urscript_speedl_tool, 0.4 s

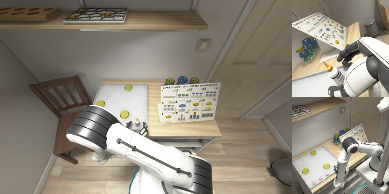R -61 769 381, 17 39 91, 98 -2 -17, 79, tips 21 16 177, 34 117 178, 9 117 179, -14 57 94, -30 56 84. Base. Head 0 50. Camera 828, 0 77 64, 100 0 0

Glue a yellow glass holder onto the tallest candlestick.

speedl(in_tool([0.029, -0.005, -0.100, -0.01, 0.07, 0.16]), a=5)
rq_move(92)
set_thumb([0.000, 0.000, 0.000])
set_index([0.000, 0.000, 0.000])
set_middle([0.000, 0.002, -0.002])
set_ring([0.000, 0.000, 0.000])
set_little([0.000, 0.000, 0.000])
set_base([0.000, 0.000, 0.000])
set_head([0.00, 0.00])
